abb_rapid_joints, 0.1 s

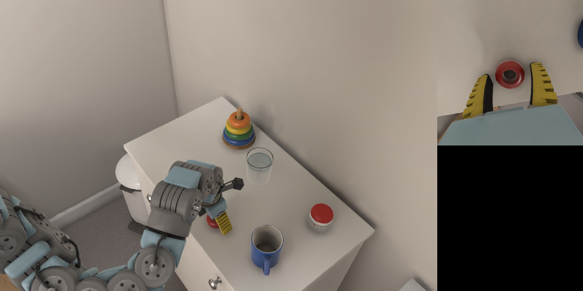R joints 66 6 31 31 71 -37 32, 247 -449 14, 6 -14 -99, -92 -39 0, 73. Torso joints 228. Base. Camera -307 -343 948, 65 -14 -74, -23 -97 -2
MoveAbsJ [65.7,5.7,31.4,30.6,70.6,-37.1,32.1], vmax, fine, tool0;
g_MoveTo 72.9;
Set_torso [227.7];
Set_base [0.0,0.0,0.0];

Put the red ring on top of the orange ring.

MoveAbsJ [65.3,5.5,31.5,30.5,70.1,-36.8,31.8], vmax, fine, tool0;
g_MoveTo 72.4;
